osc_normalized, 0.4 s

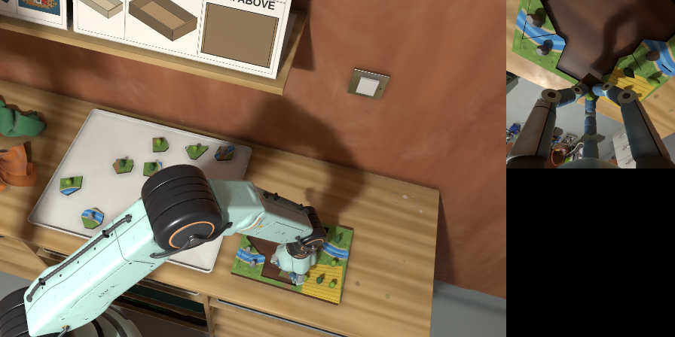R 324 -417 81, 0 0 -100, 4 -100 0, 10, tips 0 -13 146, 10 6 146, -12 7 146. Base. Camera -83 -381 1200, 51 10 -85, 27 -96 4

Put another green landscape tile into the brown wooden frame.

[0.017, 0.001, -0.170, 0.003, -0.010, 0.064, 1.00, 0.000, 0.000, 0.000, 0.000, 0.000, 0.000, 0.006, -0.006, -0.006, 0.000, 0.000, 0.000]
